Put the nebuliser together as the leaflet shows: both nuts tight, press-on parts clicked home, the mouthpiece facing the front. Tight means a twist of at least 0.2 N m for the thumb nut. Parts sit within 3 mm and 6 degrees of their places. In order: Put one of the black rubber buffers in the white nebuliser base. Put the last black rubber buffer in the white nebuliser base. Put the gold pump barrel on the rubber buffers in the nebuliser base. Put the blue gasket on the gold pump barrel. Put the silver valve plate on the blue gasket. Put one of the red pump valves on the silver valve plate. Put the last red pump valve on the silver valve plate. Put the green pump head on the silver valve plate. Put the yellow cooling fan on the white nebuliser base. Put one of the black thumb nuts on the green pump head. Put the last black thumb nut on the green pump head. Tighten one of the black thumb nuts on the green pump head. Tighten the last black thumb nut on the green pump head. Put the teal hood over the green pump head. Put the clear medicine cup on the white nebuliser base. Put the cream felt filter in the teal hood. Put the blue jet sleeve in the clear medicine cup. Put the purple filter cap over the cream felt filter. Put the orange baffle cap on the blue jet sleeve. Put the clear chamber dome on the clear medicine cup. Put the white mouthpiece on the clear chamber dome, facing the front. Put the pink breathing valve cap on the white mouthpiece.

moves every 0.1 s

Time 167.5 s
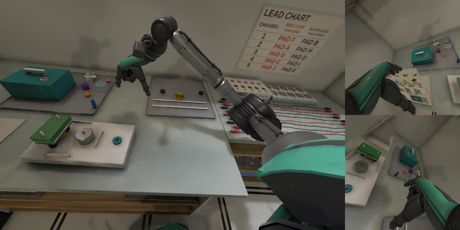C542 R469562348500600500405500530073t515487623i516606624m506543574r490540566l478539560e562553318 L373504299500600500550500413096t515512623i521394624m504394625r487393622l472396602e384508211 E469533

R501495499e499497498 L501494499e500501504
R501485499501500500500e497491496 L502485498501500500500e502500509
R501475499e495483494 L502476498e505496513
R501472498e493480493 L502472498e507491515
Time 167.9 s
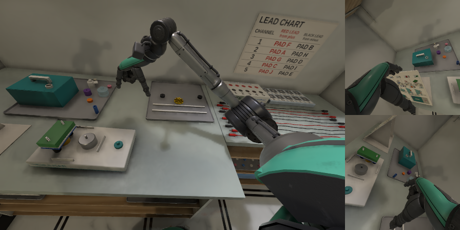C541 R467561350499600501405499530073t515487623i516606624m506543574r490540566l478539560e559556319 L372503300500600501550501413096t515512623i521394624m504394625r487393622l472396602e384513216 E469533

R500474499e494478493 L501473499e508487513
R500478500e495479493 L500478500e508487511
R500481500e496480493 L499481501e508488510
R499484500e496482492 L499485502e508489509
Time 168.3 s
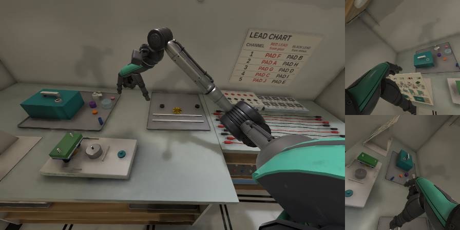C538 R465563354500600500404500529073t515487623i516606624m506543574r490540566l478539560e555558321 L370505304500600501550501414096t515512623i521394624m504394625r487393622l472396602e385519225 E469533

R499491501e497487492 L499491502499500500500e507494508
R500498501499500500500e498495495 L499499502e505501508
R500502500
hold
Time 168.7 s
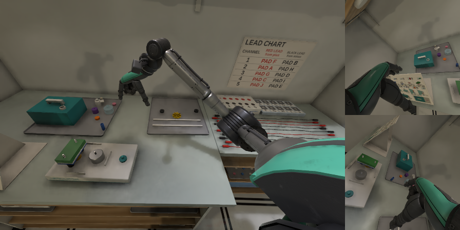C538 R463567356500600499404500529073t515487623i516606624m506543574r490540566l478539560e553560320 L368509306500600500550500414096t515512623i521394624m504394625r487393622l472396602e386523229 E469533

hold
hold
R501498499
hold
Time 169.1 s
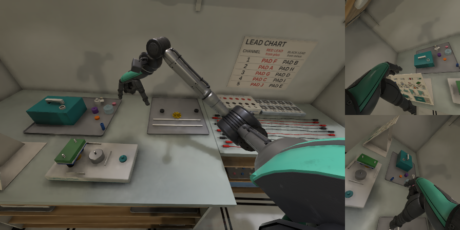C538 R463566356500600500404500529073t515487623i516606624m506543574r490540566l478539560e553560320 L368508306500600500550500414096t515512623i521394624m504394625r487393622l472396602e386523229 E469533

hold
hold
hold
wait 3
R509506507500501500500t500508502i499492502
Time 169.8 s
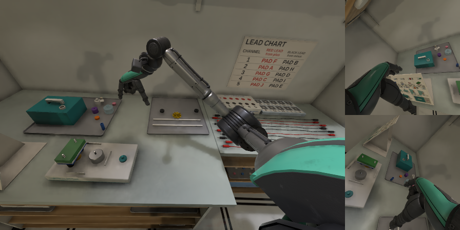C538 R464566356500600500404500529072t515488623i516606624m506543574r490540566l478539560e553560320 L368508306500600500550500414096t515512623i521394624m504394625r487393622l472396602e386523229 E469533

R519513515500502500500t500513502i499486502
R531521524500504500500t500516501i499484501
R539526529500506500500t500512500i500488500
R544529533500508500500t500509500i500490500
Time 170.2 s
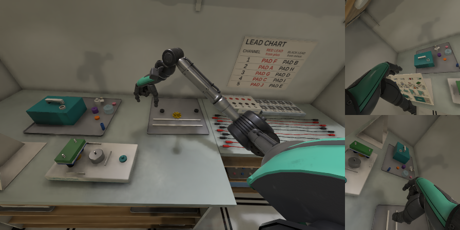C538 R477576366500600500407500536046t515505625i515588625m506543574r490540566l478539560e561562318 L368508306500600500550500414096t515512623i521394624m504394625r487393622l472396602e386523229 E469533

R544530534500509500500t500511500i500488500
R544530534501509500500t500513500i500488500
R545531534501509500500i500494500
R545531534500509500500t500507500i500495500
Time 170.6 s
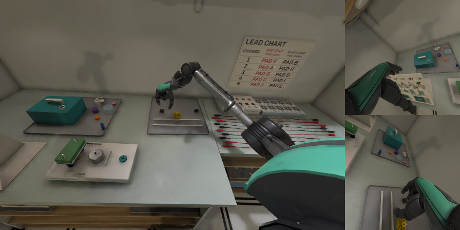C538 R496589381500600500412500548028t515517625i515576626m506543574r490540566l478539560e572564314 L368508306500600500550500414096t515512623i521394624m504394625r487393622l472396602e386523229 E469533

R544530534500509500500t501501499i501494499
R540529531501508500500t500499500i500497500
R535529527501506500500t500501500i500498500
R524525518501504500500t500507499i500494499m500500499r500500499l501500499
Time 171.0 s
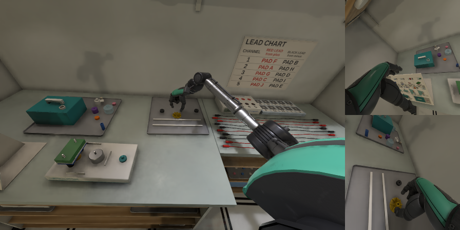C538 R511601393499600500417500556025t515519624i515573625m506543574r490540566l478539560e576565311 L368508306500600500550500414096t515512623i521394624m504394625r487393622l472396602e386523229 E469533

R513520510t500502500i499500500m500501500r500500501l501500500
R504512504i500502500
R501505501m500500501r500500501
Rt500499500i500501500
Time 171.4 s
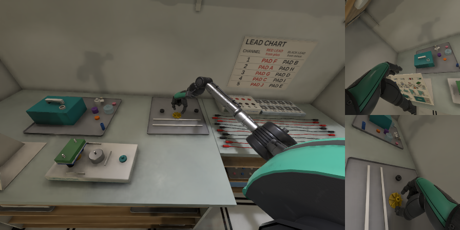C538 R513606395499600501418499557024t515520624i515573625m506544574r490540566l479539560e576566311 L368508306500600500550500414096t515512623i521394624m504394625r487393622l472396602e386523229 E469533

hold
hold
R497507502499494500500
R495514503499489500500
R495517503500491500500
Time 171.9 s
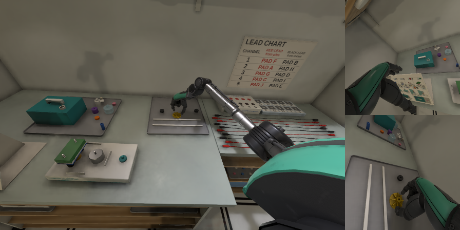C538 R512609395500600500414500551023t515520624i515573625m506543574r490540566l479539560e573566312 L368508306500600500550500414096t515512623i521394624m504394625r487393622l472396602e386523229 E469533

R498514501
R500509500
hold
R500500500
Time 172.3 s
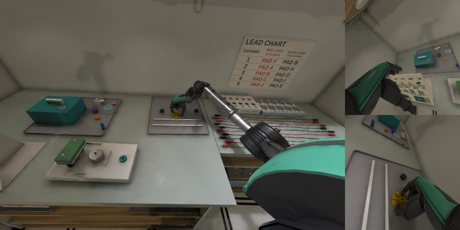C538 R512613396500600500412500548023t515520624i515573625m506543574r490540566l479539560e571567312 L368508306500600500550500414096t515512623i521394624m504394625r487393622l472396602e386523229 E469533

hold
hold
hold
Rt500503500i500498500
Rt500505500i500496500
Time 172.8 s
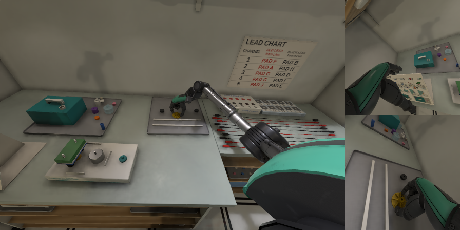C538 R512613396500600500412500548023t515521624i515573625m506543574r490540566l479539560e571568312 L368508306500600500550500414096t515512623i521394624m504394625r487393622l472396602e386523229 E469533

Ri500496500
Rt500504500i500496500
Rt500504500i500498500
Ri500501500
Rt500504500
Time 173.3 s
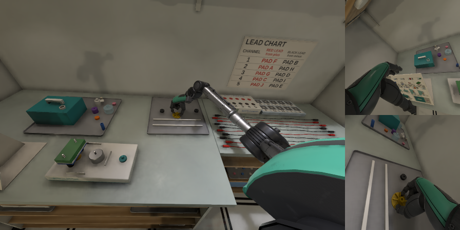C538 R512613396500600500412500548016t515526624i515570625m506543574r490540566l479539560e571567312 L368508306500600500550500414096t515512623i521394624m504394625r487393622l472396602e386523229 E469533

Rt500505500
hold
Rt500505500
Rt500504500
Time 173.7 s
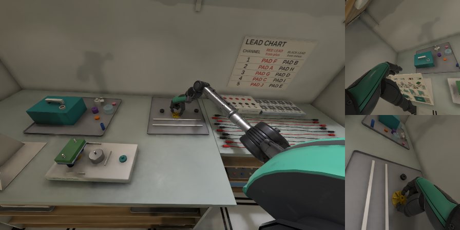C538 R512613396500600500412500548013t515530625i515572625m506543574r490540566l479539560e571567312 L368508306500600500550500414096t515512623i521394624m504394625r487393622l472396602e386523229 E469533

Rt500505500
Rt500505500
Rt500506500
Rt500506499i500499500
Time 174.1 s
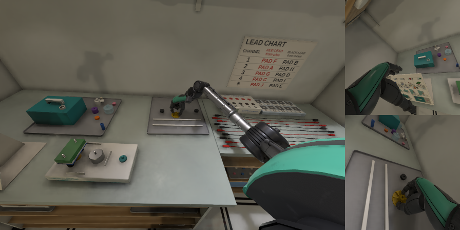C538 R512613396500600500412500548010t515533625i515573626m506543574r490540566l479539560e571567312 L368508306500600500550500414096t515512623i521394624m504394625r487393622l472396602e386523229 E469533

Rt500507499
Rt500507499i500499500
hold
R500498500t500507499
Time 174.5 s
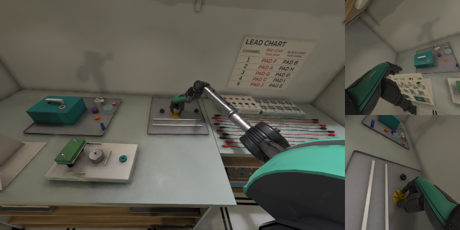C538 R512613396500600500412500548008t515537625i515575626m506543574r490540566l479539560e571567312 L368508306500600500550500414096t515512623i521394624m504394625r487393622l472396602e386523229 E469533

R500487499t500506498i500494499r500500499
R499471498500498500500t501509497i501489498m500500498r500500498l500501498
R494454493500495500500t501513495i501484497m500500497r500500497l500500497
R486445485500491500500m500500497r500500497
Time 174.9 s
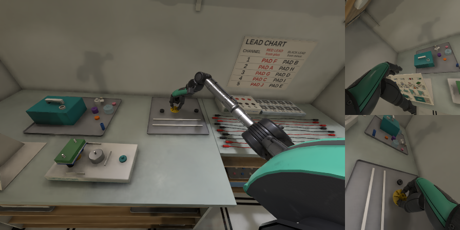C538 R510599394500600501410499544001t515541624i515571625m506543572r490540564l479539557e572565313 L368508306500600500550500414096t515512623i521394624m504394625r487393622l472396602e386523229 E469533

R476447475500488500500t501511496m500500497r500500497l501500497
R467456465499486500500m500500497r500500497
R459469458499485500500m500500497r500500497l501501498e493496505
R455479454499483500500i502489498m500500497r500500497l500500498
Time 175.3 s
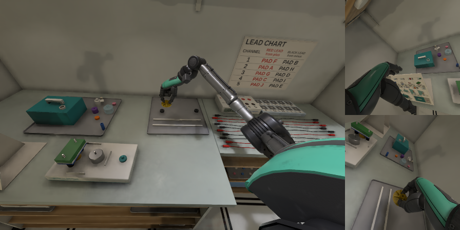C538 R496583379500600501403500525002t515540624i515571625m506543568r490540561l479540555e571561315 L368508306500600500550500414096t515512623i521394624m504394625r487393622l472396602e386523229 E469533

R453488452499482500500
R452493451499481501500m500500497r500501497l500500498
R451497451499480501500
R452499452500480501500m500500497r500501498l500501498
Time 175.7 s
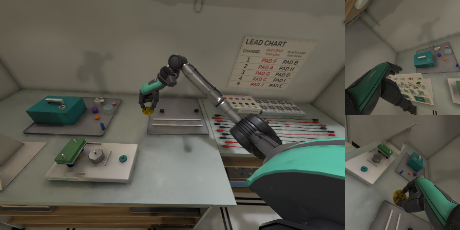C538 R476580359499600500400499498002t515540624i515571625m506543565r490541558l479540552e563564317 L368508306500600500550500414096t515512623i521394624m504394625r487393622l472396602e386523229 E469533

R452500452500480500500
R452501452499481500500
R451500451499482501500m500501499r500501499l500501499
R452501451500483501500
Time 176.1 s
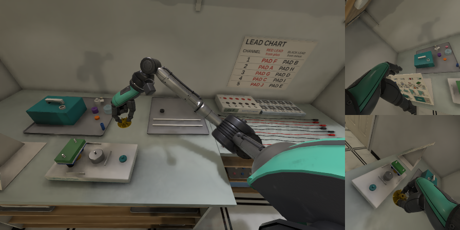C538 R456580339498600499404498471002t515540624i515571625m506544563r490542557l478541551e550566317 L368508306500600500550500414096t515512623i521394624m504394625r487393622l472396602e386523229 E469533

R452501452500484500500
R453504453500486500500m500501499r499502499l500501500
R458514458500488501500
R466524465500490501500
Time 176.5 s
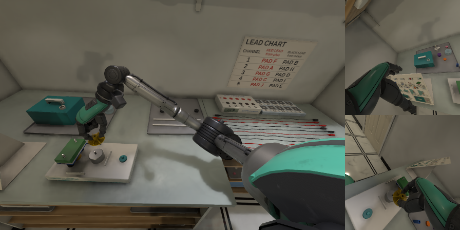C538 R438584321498600499412498453003t515540624i515571625m506545562r490543556l478542551e534567315 L368508306500600500550500414096t515512623i521394624m504394625r487393622l472396602e387523229 E469533

R480527479499494501500
R492523491499497501500
R499515499
hold
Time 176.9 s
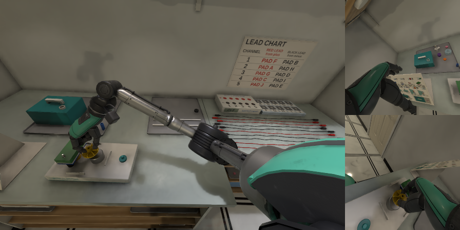C538 R434592317498600498414497450003t515540624i515571625m506545562r490543556l478542551e530571312 L368508306500600500550500414096t515512623i521394624m504394625r487393622l472396602e386523229 E469533

R501501500
R501500500
hold
hold
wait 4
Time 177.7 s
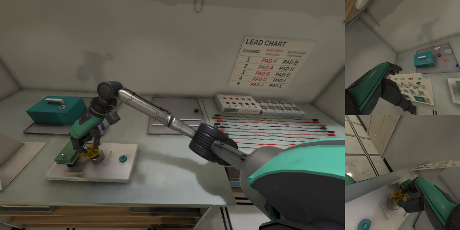C538 R434592317498600498414497450003t515540624i515571625m506545562r490543556l478542551e531571312 L368508306500600500550500414096t515512623i521394624m504394625r487393622l472396602e386523229 E469533

R504499504499500498500
R506498506498500497500
R505498505498500497500
R502500502
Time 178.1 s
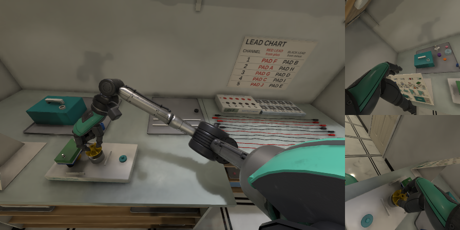C538 R436592318501600496414499450003t515540624i515571625m506545562r490543556l478542551e531570313 L368508306500600500550500414096t515512623i521394624m504394625r487393622l472396602e386523229 E469533

R500501500
hold
hold
hold
R500500499499500500500
